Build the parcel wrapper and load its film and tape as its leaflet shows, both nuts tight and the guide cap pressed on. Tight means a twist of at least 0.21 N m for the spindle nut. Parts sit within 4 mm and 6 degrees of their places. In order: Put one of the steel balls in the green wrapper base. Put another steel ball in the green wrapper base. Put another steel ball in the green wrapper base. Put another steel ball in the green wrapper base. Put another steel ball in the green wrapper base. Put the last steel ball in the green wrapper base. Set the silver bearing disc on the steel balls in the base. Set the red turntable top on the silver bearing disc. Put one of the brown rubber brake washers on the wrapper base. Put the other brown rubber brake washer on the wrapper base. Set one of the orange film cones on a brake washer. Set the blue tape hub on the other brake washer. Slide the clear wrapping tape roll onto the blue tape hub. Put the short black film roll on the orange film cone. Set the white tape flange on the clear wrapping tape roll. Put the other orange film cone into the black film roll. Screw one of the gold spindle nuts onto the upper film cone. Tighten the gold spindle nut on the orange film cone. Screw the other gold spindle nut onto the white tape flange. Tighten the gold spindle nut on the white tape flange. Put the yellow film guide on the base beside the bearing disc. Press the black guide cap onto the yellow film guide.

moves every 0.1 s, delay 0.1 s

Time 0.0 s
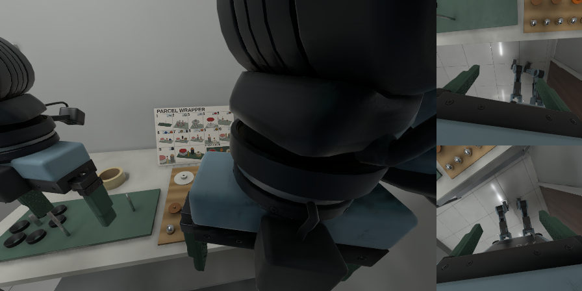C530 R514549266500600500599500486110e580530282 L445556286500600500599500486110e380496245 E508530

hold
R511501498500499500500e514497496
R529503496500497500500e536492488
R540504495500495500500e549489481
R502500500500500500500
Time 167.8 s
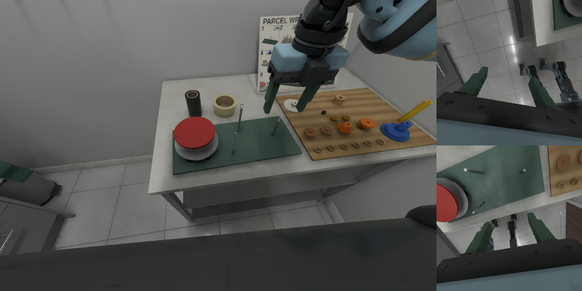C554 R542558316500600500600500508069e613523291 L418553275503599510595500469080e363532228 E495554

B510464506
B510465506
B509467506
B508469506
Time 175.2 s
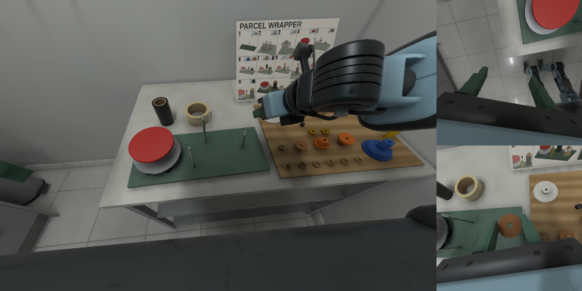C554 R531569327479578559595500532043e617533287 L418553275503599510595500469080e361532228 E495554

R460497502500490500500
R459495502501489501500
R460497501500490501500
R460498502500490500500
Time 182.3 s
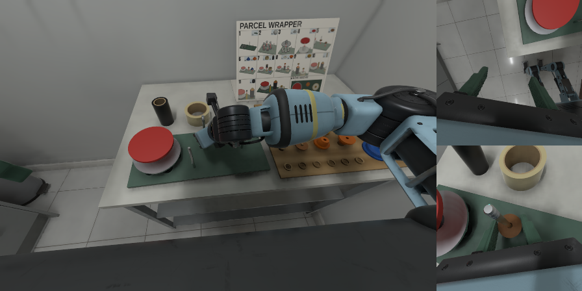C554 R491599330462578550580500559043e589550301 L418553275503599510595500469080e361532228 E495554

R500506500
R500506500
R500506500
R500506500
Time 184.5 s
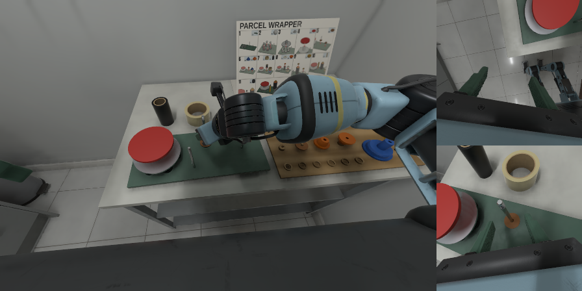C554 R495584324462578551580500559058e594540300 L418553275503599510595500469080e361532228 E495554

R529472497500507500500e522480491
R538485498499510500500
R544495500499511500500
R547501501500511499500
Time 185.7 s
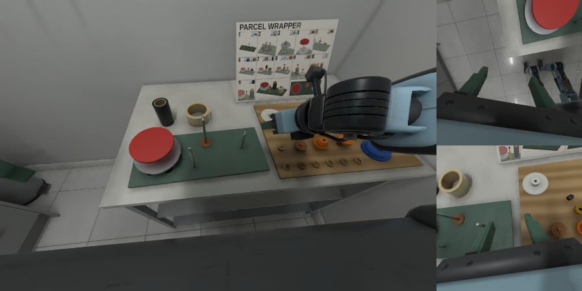C554 R549579324486578561598500522058e634540271 L418554275503599510595500469080e361532228 E495554

R541516504499506500500
R541516504500506500500
R541518503500506500500
R536525502500505500500
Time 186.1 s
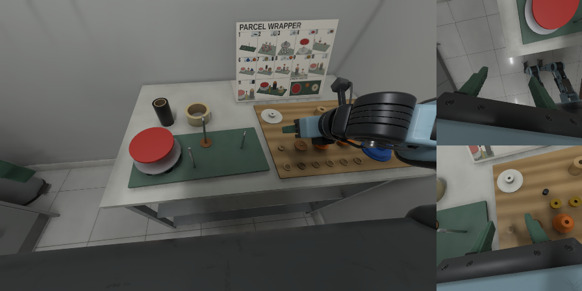C554 R568587326491578562599500513058e643543256 L418554275503599510595500469080e361532228 E495554

R527531503500504500500
R516528502
R506520500
R501510499
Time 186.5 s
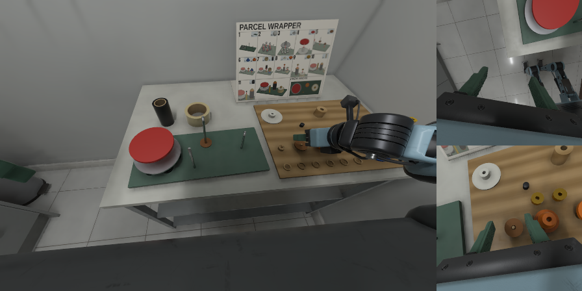C554 R577598327494578562600501509058e645545251 L418554275503599510595500469080e360532228 E495554

hold
R500500500
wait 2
R500502500
R500504500
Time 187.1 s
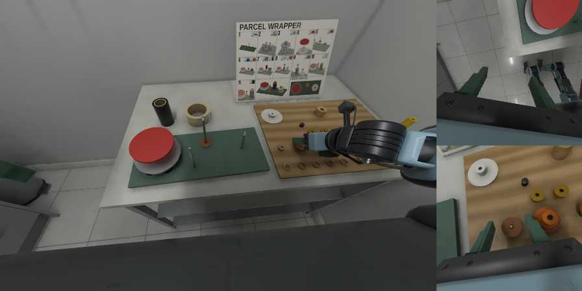C554 R578600326494578562600501509058e645545251 L418554275503599510595500469080e361532228 E495554

R500506500
R500506500
R500506500
R500506499
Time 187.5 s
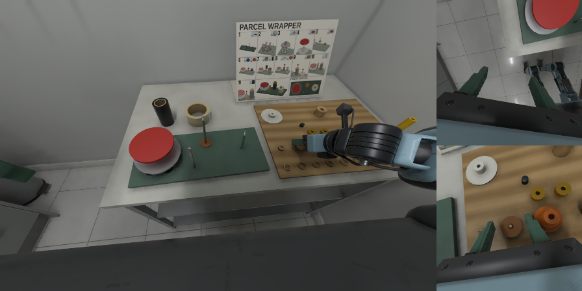C554 R578602326494578562600501509058e645546251 L418554275503599510595500469080e361532228 E495554

R500506499
R500506500e499498503
R500506500
R500505501
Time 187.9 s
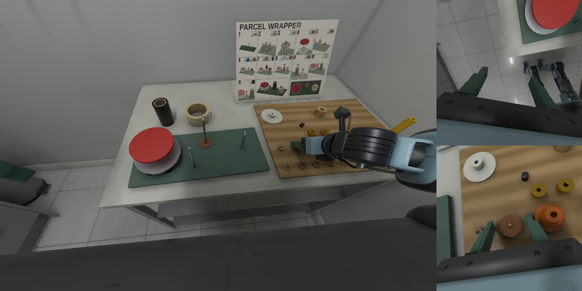C554 R578604326494578562600500509058e645545252 L418553275503599510595500469080e361532228 E495554

R500505500
R500504500
hold
hold
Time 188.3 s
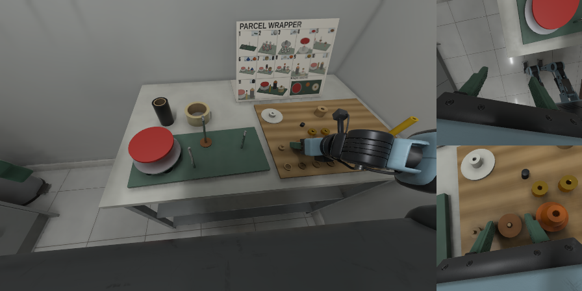C554 R578606326494578562600501509058e645546252 L418553275503599510595500469080e361532228 E495554

R500500500
hold
R500500500500500500493
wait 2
R500500500500500500493
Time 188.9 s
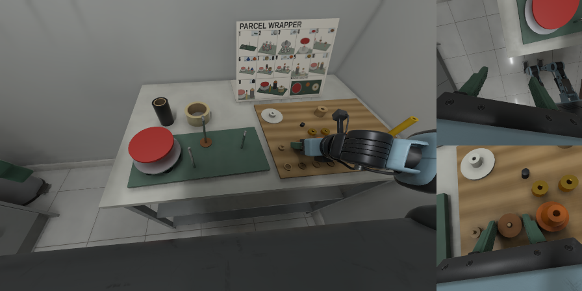C554 R578606326494578562600501509051e645546252 L418553275503599510595500469080e361532228 E495554

hold
R500500500500500500493
hold
hold
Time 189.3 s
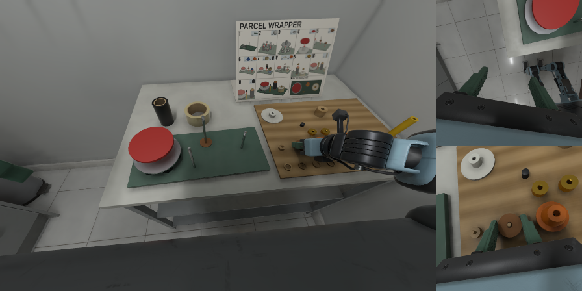C554 R578606326494578562600501509043e645546252 L418553275503599510595500469080e361532228 E495554

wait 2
R500491500
R498480500
R491472499500499500500
R482468498500497500500
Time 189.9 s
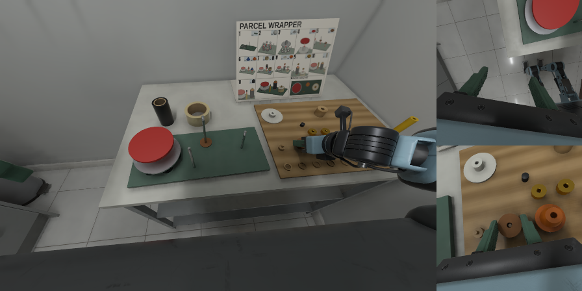C554 R577601326494578562600501509043e645544252 L418553275503599510595500469080e361532228 E495554

R476468498500495499500
R473469499500495499500
R470472499500495500500
R469476498500494501500
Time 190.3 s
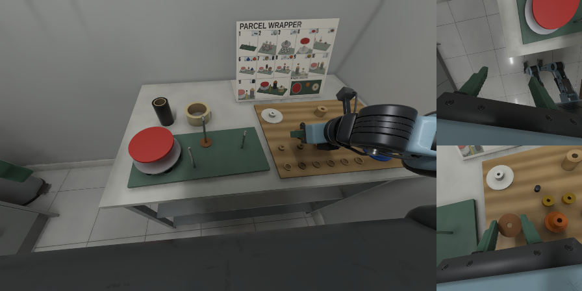C554 R566587325490578562599500516043e641541260 L418553275503599510595500469080e361532228 E495554

R466480498500492500500e485490525
R463484498500490500500
R460489498500490500500
R459492498500489500500
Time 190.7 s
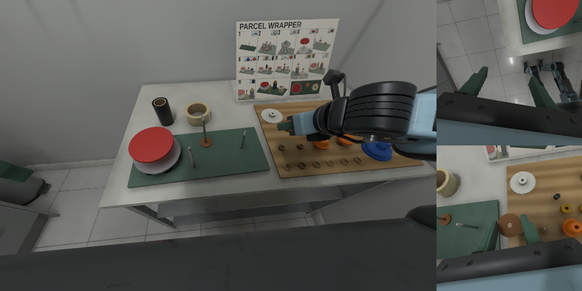C554 R551579324483578560596500528043e634538271 L418553275503599510595500469080e361532228 E495554

R459493499500489500500
R459496499500490501500
R460503499500491501500e473498525
R464510499500493500500
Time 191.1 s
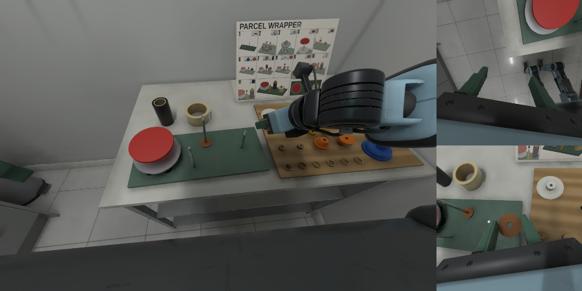C554 R533577324473578557591500542043e623537283 L418553275503599510595500469080e361532228 E495554

R475512499500496500500
R486511499
R494507499
hold
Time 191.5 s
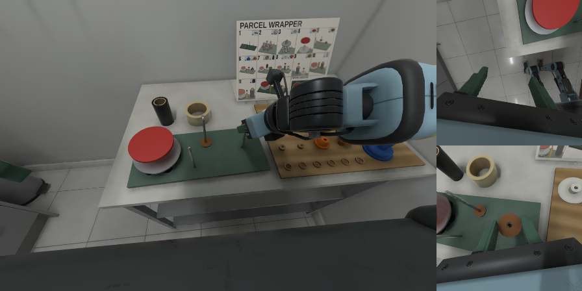C554 R524581323471578555588500547043e617539288 L418552275503599510595500469080e361532228 E495554

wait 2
R501501501
R501503502
R501504501
R500505500
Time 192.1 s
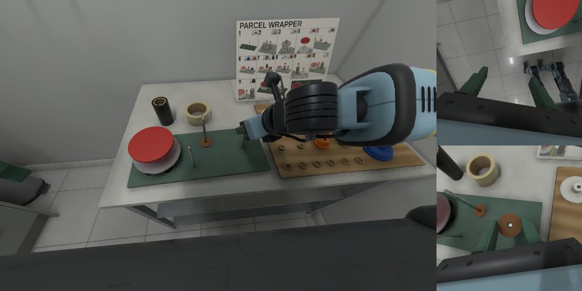C554 R524582323471578555588500547043e617539288 L418552275503599510595500469080e361532228 E495554

R500505500
R500504500
R500503500
R501502500
